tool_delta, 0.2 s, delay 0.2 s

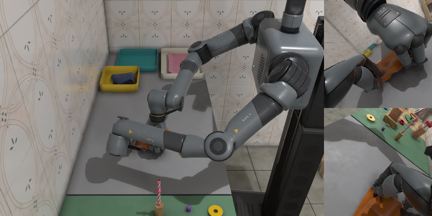R -3 892 978, 3 94 34, -10 34 -93, 0, tips 15 40 124, 24 51 125, 6 52 125, -13 47 121. L -122 891 992, 3 94 34, -10 34 -94, 0, tips 17 -42 122, 24 -56 124, 6 -57 124, -13 -52 121. Base. Camera 1734, 0 58 82, 100 0 0

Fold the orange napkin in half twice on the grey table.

R500500501500500500522t502486500i501517500m500514500r499519501 L500500500500500500524t500517502i501488501m500489501r499488500 B500500500
